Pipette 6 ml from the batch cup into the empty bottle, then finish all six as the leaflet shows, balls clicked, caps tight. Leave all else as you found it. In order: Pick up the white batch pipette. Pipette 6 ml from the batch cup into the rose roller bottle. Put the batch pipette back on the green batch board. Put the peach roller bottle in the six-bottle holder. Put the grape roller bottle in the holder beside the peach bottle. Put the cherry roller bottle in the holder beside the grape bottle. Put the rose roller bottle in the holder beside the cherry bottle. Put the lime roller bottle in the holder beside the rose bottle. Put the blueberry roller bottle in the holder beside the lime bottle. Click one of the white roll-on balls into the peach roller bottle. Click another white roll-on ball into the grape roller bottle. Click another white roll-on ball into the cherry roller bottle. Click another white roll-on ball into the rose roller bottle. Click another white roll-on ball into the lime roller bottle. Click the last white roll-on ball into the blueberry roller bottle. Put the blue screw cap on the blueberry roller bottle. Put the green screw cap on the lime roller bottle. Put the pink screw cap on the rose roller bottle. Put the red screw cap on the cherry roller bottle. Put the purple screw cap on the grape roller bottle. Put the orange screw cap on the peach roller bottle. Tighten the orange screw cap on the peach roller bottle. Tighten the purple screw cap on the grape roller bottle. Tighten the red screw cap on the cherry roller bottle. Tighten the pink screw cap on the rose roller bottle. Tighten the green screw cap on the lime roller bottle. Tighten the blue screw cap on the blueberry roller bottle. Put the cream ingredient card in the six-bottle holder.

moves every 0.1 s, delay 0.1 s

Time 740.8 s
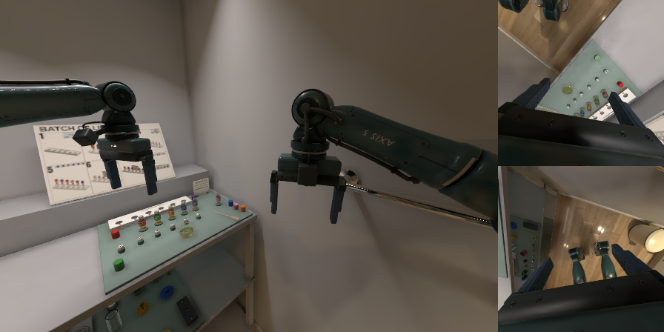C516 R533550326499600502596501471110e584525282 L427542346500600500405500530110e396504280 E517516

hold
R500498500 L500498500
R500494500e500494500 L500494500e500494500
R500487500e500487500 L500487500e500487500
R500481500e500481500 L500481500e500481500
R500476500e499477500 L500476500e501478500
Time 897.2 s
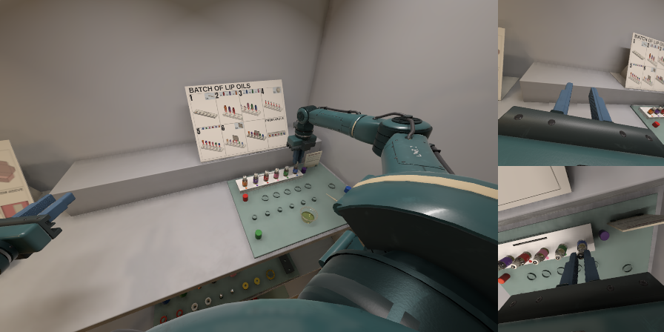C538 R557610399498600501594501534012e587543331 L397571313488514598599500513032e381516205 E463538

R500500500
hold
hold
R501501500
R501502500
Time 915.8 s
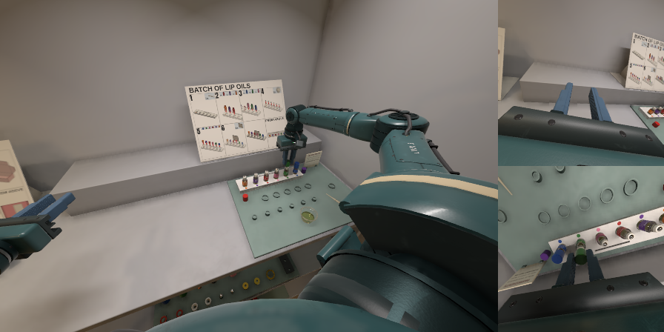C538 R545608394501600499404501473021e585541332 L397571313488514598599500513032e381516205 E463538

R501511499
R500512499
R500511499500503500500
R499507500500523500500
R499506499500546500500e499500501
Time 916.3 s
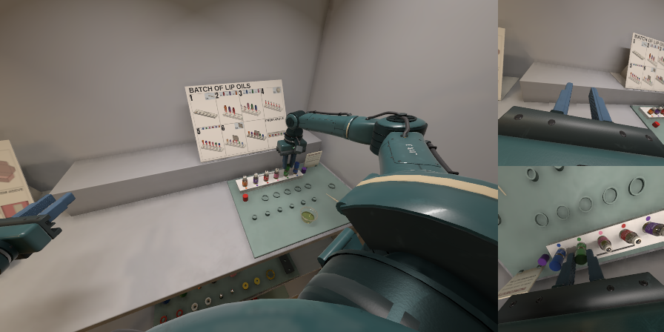C538 R546613394501600499403501474021e585543332 L397571313488514598599500513032e381516205 E463538

R499506500499558500500e499498500
R500506500499560500500e498498502
R500506500499559500500
R500506501500559500500
R500506501500560500500
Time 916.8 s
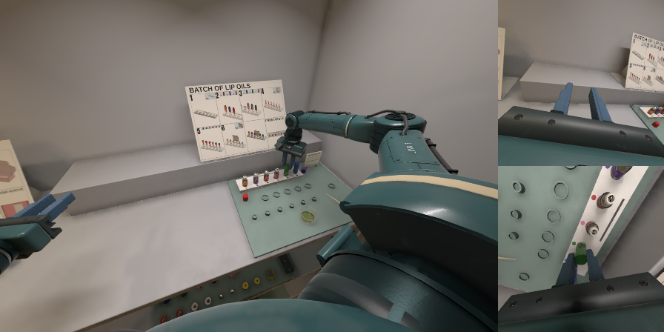C538 R545613395499600498423501564021e585541333 L397571313488514598599500513032e381516206 E463538

R500506501499561500500
R500506501499561500500
R500506501500560500500e498499502
R501506501500559500500e498498502
R501506501500560500500
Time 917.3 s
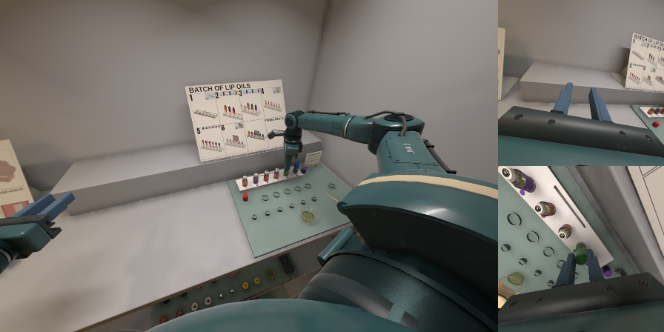C538 R545613396498600500519501598021e584542333 L397571313488514598599500513032e381516206 E463538

R501506501499561500500
R501506500499560500500
R501506500500560500500
R501506500500560500500e501499499
R501506499500561501500e501498500
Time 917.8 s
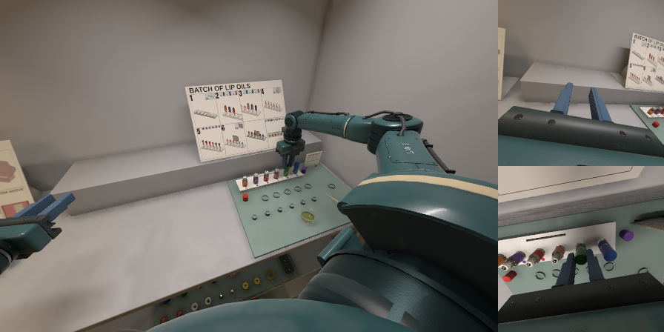C538 R546613396499600502595501530021e584542333 L397571313488514598599500513032e381516206 E463538

R501506499499561501500e501499499
R501506499499560500500e499501501
R502506499499560500500e500501500
R502506499500560500500e500501501
R502506499500560500500e502501498
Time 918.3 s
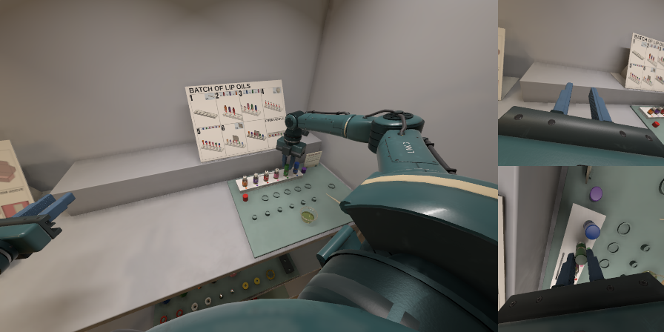C538 R546613395500600502572501431021e584541333 L397571313488514598599500513032e381516206 E463538

R502506499499560500500e500501500
R501506498499561500500e501501499
R501506498500561500500e501500500
R501506498500556500500
R502503499499536500500
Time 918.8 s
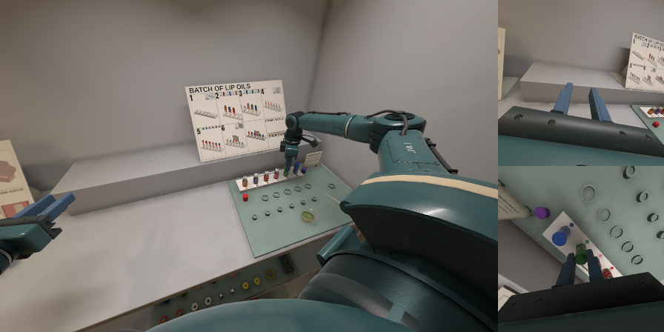C538 R546614394502600501473502404021e585541333 L397571313488514598599500513032e381516206 E463538

R502501499499514500514
R502501499499503500509
hold
hold
hold
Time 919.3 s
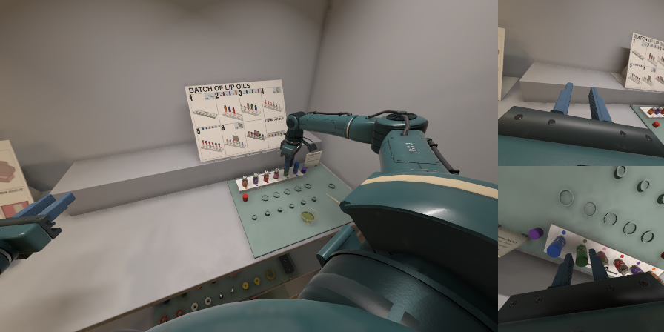C538 R547614394502600500444501417030e585541332 L397571313488514598599500513032e381516205 E463538

hold
R500487500500487500504
R504476498500472500500
R521479490500459500500
R540491480500451500500
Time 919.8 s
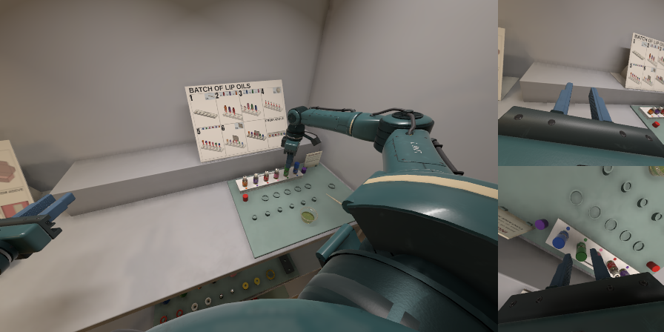C538 R548608393502600501468501405034e587540331 L397571313488514598599500513032e381516205 E463538

R549501476500447500500
R549506475500446500500
R550507475500446500500
R551507474500446500500
R552508475500446500500e526503465 Le500501500
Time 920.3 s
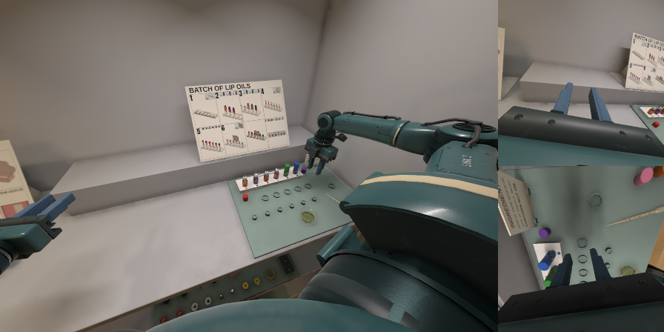C538 R574609381500600502559502419034e604540316 L397571313488514598599500512032e381516205 E463538

R552508476499446499500
R552508477499445499500
R552508477500446500500
R549510477500446500500e513501471
R543514479500447499500e510502475
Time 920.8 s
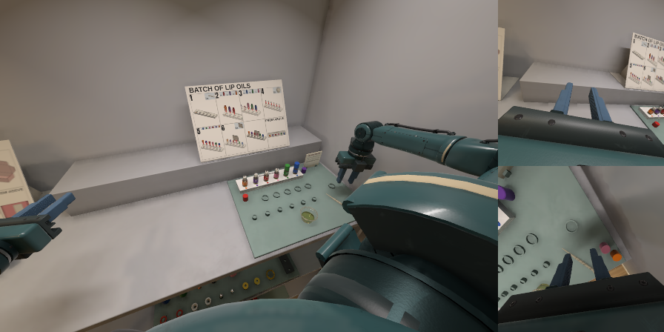C538 R601613369498600502600502503034e616541298 L397571313488514598599500512032e381516205 E463538

R529518486500454500500e505501486
R515520493500464500500e501502497
R505514498500479499500
R501507500
hold
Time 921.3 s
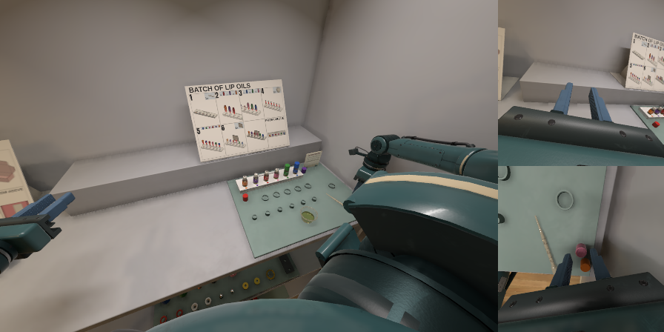C538 R611621364498600501579501562034e618541292 L397571313488514598599500513032e381516205 E463538

hold
hold
hold
R500500500
hold
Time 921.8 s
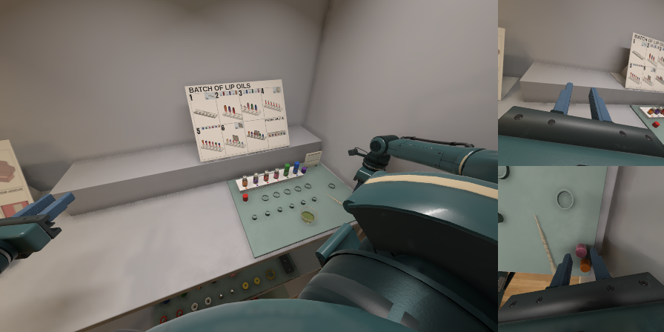C538 R611621364499600501579501561034e618541292 L397571313488514598599500513032e381516205 E463538

hold
R500506500
R500512499
R500514499
R501512500500500500479
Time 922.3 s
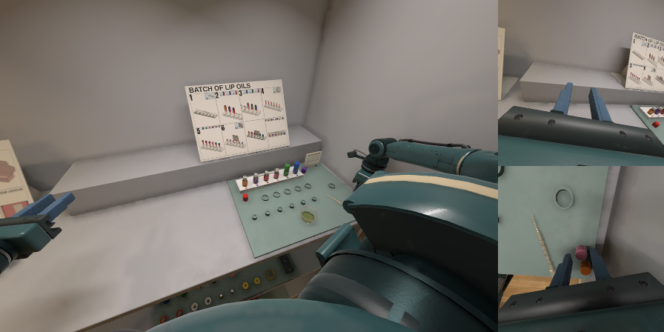C538 R611624363498600501579501561034e618541293 L397571313488514598599500513032e381516205 E463538

R501508500
hold
hold
R499499500500498500500
R495491502500488500500
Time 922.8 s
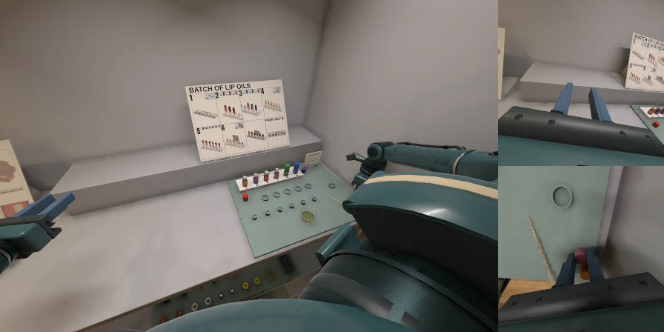C538 R612627364499600501579501562022e617542294 L397571313488514598599500513032e381516205 E463538

R488483504500475500500
R474482510499464500500
R460485515499456500500
R451487517500452500500
R450488516500452500500
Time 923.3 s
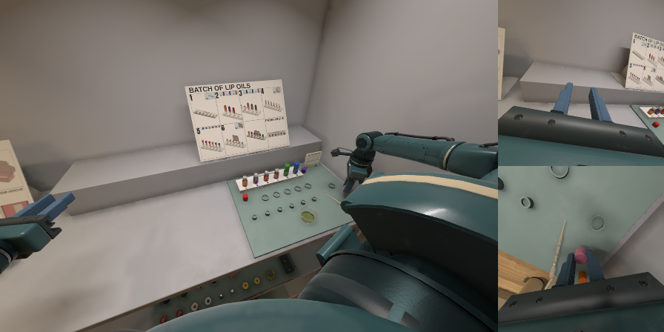C538 R598619368498600499532501595021e616541297 L397571313487514598599500513032e381516205 E463538

R451487516500452501500
R452486517500453501500
R451487519500452500500
R449488520500452500500
R448489520500452500500
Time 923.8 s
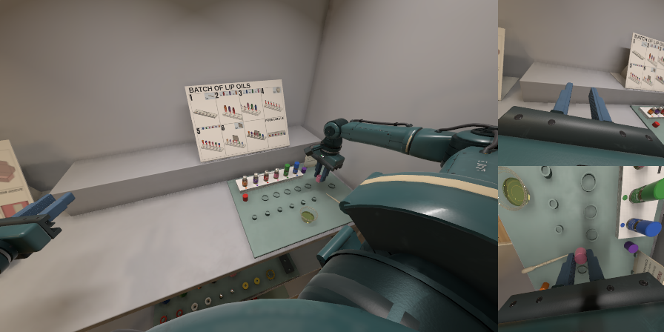C538 R572612377499600498448501585021e608540311 L397571313487514598599500513032e381516205 E463538

R449488518501452500500
R450489518501452500500e470495529 Le500499500
R450489518500452501500
R452489518500452500500
R456493515500453500500
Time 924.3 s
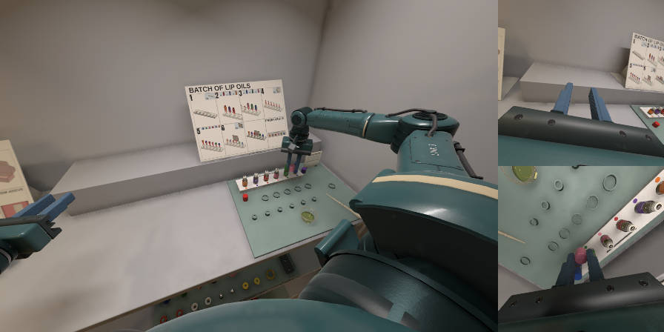C538 R546607386501600498401501515021e593539327 L397571313487514598599500513032e381516205 E463538

R469500512501459500500
R483507507501468501500
R494509502500482501500
R498505500500494500500
R500502500500499500500
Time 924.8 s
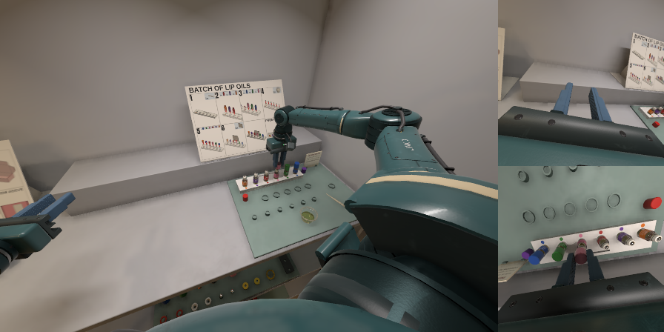C538 R534608390501600499408501460021e582540334 L397571313488514598599500513032e381516205 E463538

hold
hold
hold
hold
R499503499
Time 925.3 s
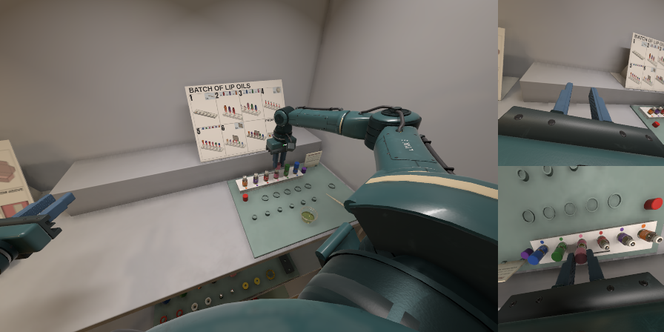C538 R534608390501600499408501460021e582540334 L397571313488514598599500513032e381516205 E463538

R499507499
R499510499
R500511499
R500512499
R500511500500504500500
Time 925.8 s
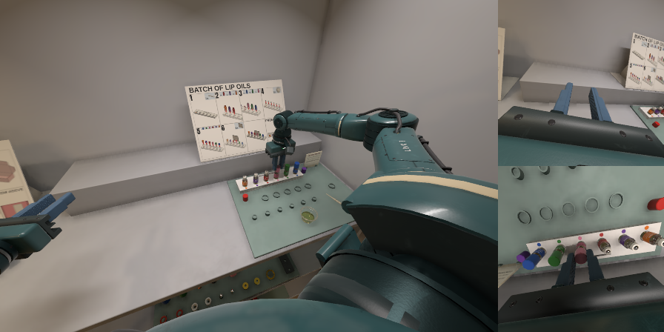C538 R534612390501600499408501460022e582541334 L397571313488514598599500513032e381516205 E463538

R500508499500523499500e497499502
R500508499499545500500e498497502
R500508500499557500500
R501508499499560500500
R501508499500560500500
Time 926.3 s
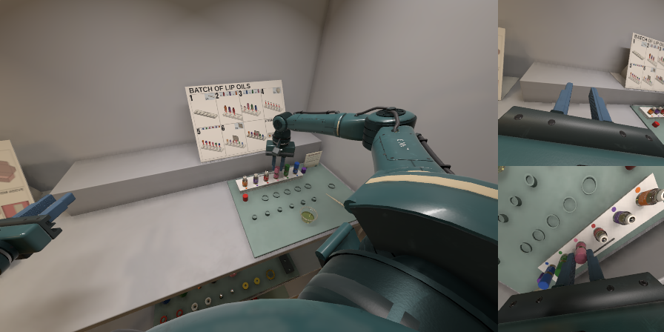C538 R533613390501600499403501523021e581540335 L397571313488514598599500513032e381516206 E463538

R501508500500560500500
R501508500499560500500e498499502
R501508500499560500500
R501508500499560500500
R501508499499560500500
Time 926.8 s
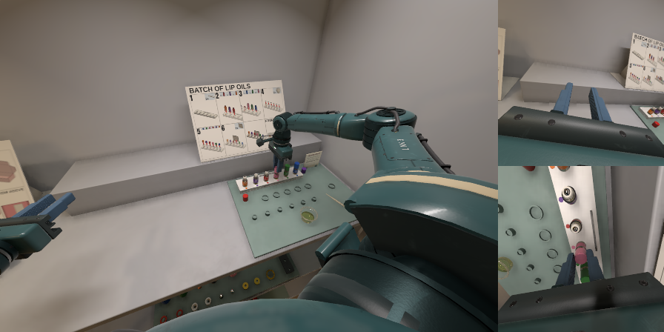C538 R533613391498600499474500596021e581540335 L397571313488514598599500513032e381516206 E463538

R502508499499560500500
R502508500499560500500e500499501
R502508499499560500500
R501508499499560499500
R501508499499560499500
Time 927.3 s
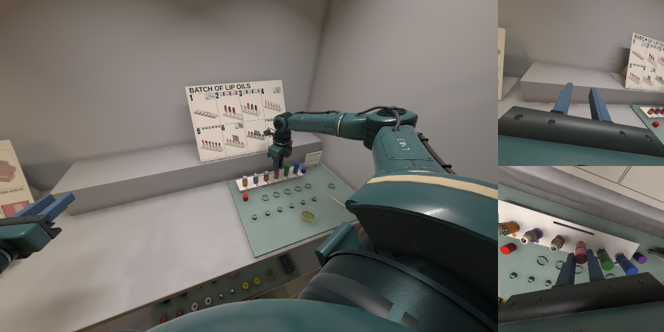C538 R534613391497600501573501569021e581540335 L397571313488514598599500513032e381516206 E463538

R501508499499560500500
R501508499499560500500e500500500
R501508499499560500500e499498501
R501508498499560500500e499499501
R501509498499560500500e499501501
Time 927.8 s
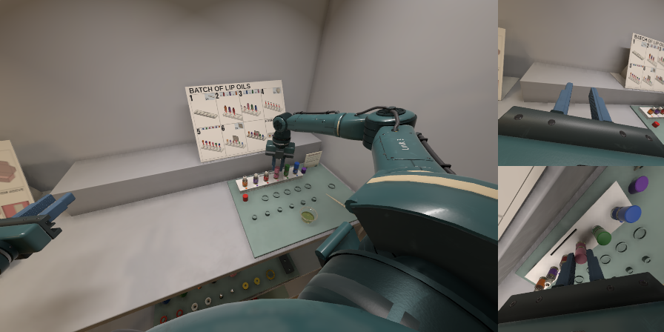C538 R534613391499600503595501469021e581540335 L397571313487514598599500513032e381516206 E463538

R501509498499560500500e499501501
R501509498499560500500e499501501
R501509498499560500500e499502500
R501508498499560500500e500502500
R501508499499560501500e500502500
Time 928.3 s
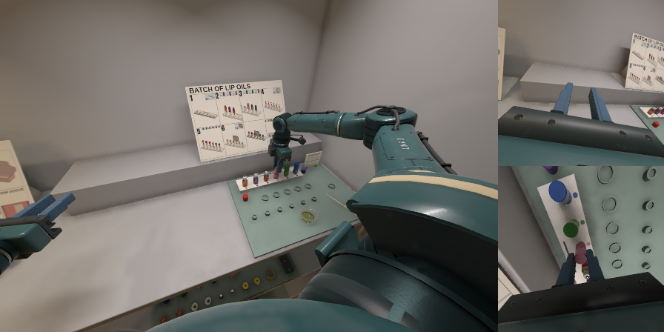C538 R534613390502600503518502402021e581539335 L397571313488514598599500513032e381516206 E463538

R501508499499556501500e499502502
R501505499499536500500e499500501
R501503499499515500514
R501503499499503500508
hold
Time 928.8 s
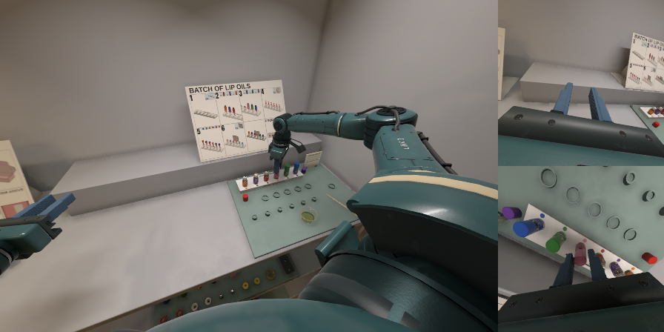C538 R534614389502600500456501410031e581539334 L397571313488514598599500513032e381516205 E463538

hold
R499499500
hold
hold
hold
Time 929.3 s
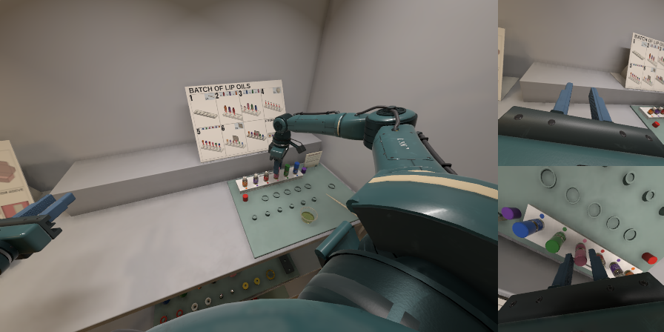C538 R534614389502600500456501410029e581539334 L397571313488514598599500513032e381516205 E463538

R499489499500487500504
R497479498500472500500
R489480491500458500500
R480489484500450499500
R473497479500447500500e495497502
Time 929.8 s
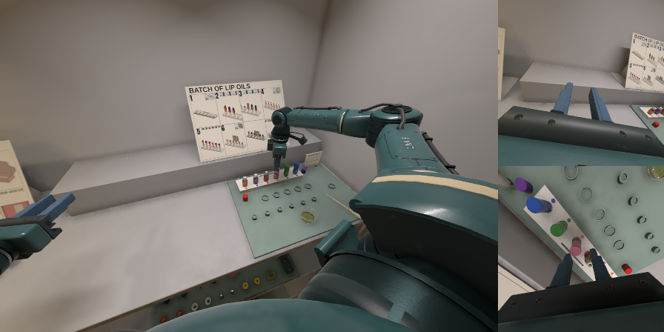C538 R531608387501600501499501400033e582538334 L397571313488514598599500513032e381516205 E463538

R471502476500445500500e494497503
R471504476500445500500e492499504
R471504476500445500500e490500505
R472505477499446500500e489499505
R471505477499446500500
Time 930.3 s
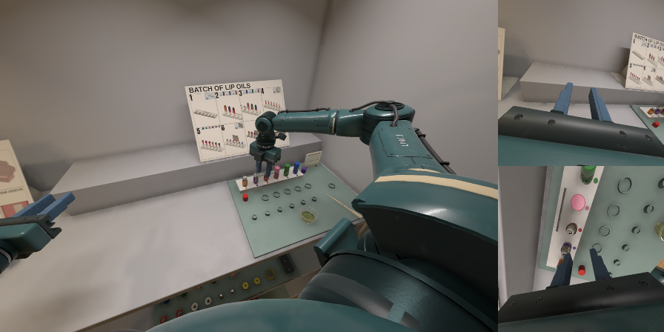C538 R516608375500600502583501444033e579537336 L397571313488514598599500513032e381516205 E463538

R472506477500446500500
R472507477500446500500
R476514480500446500500
R479520484500447500500e484505506
R486524490500454500500e486505505
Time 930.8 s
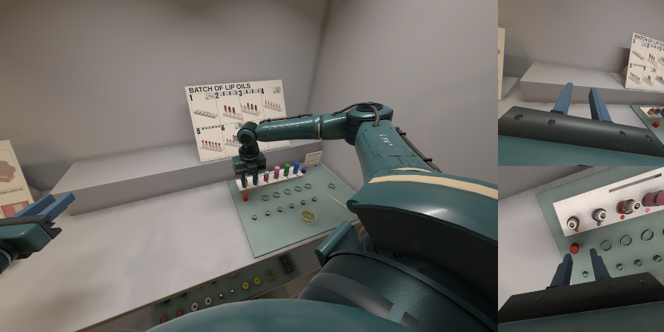C538 R502613364499600501592501539033e571539339 L397571313487514598599500513032e381516205 E463538

R493522495500464500500e490505503
R498515498499479500500
R499507499
R500502500
hold
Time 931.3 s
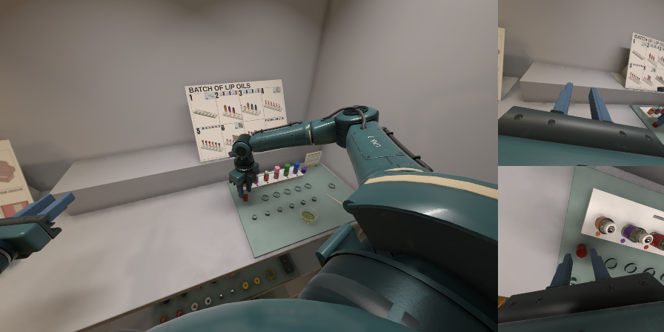C538 R499621362498600500567501574033e566541340 L397571313488514598599500513032e381515205 E463538

hold
hold
hold
R501507501
R501513502
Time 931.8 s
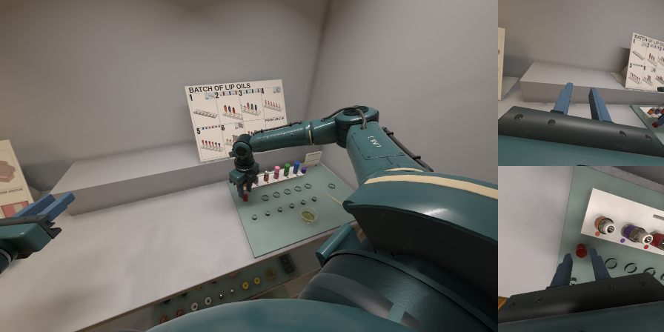C538 R499621362498600500567501574033e566541340 L397571313488514598599500513032e381516205 E463538

R501516501
R500513500501499500479
R500508500
R500502500500500500500
hold
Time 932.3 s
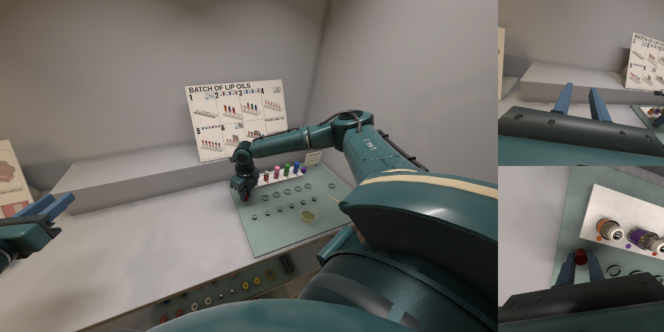C538 R499627363498600501567501575022e565543341 L397571313488514598599500513032e381516205 E463538

R500498500500498500500
R501490500500487500500
R501481501500473500500
R503474503500459500500
R505472506500450500500e509488498
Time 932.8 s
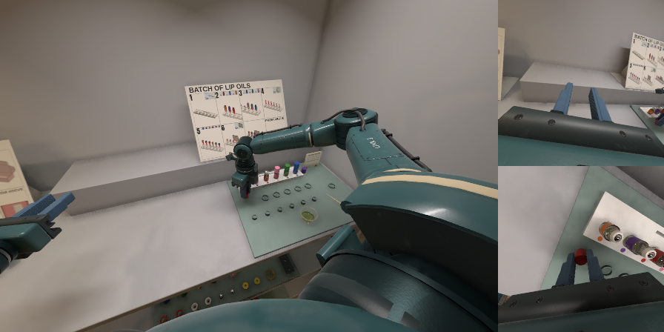C538 R500622363498600500545501589021e566542340 L397571313488514598599500513032e381516205 E463538

R508472510500446500500e508488497
R512475512500446500500e509491497
R516480514500446500500e511494496
R519483517500446500500e513495495
R520488519500446500500e510497496
